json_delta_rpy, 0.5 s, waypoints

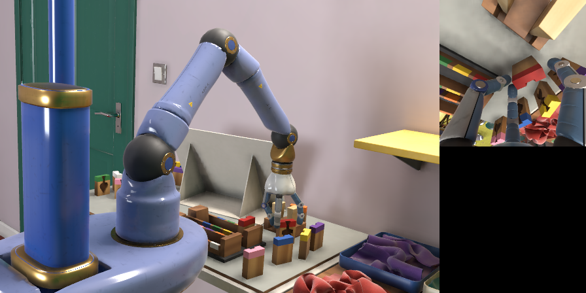R 517 -25 77, 0 0 -100, 8 -100 0, 48, tips 0 -12 147, 63 36 147, -10 6 146. Base. Camera -627 -831 574, 72 66 -20, 68 -73 6

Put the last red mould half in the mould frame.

{"arm": {"position": {"x": 0.0, "y": -0.1, "z": 0.0}, "grip": 0.23, "thumb": {"thumb_x": 0.0, "thumb_y": 4.0, "thumb_z": 0.0}, "index": {"index_x": -14.3, "index_y": -8.0, "index_z": 1.9}, "middle": {"middle_x": 3.0, "middle_y": -2.0, "middle_z": 0.0}}, "base": {"forward": 0.0, "left": -0.1, "turn_left": 0.0}}
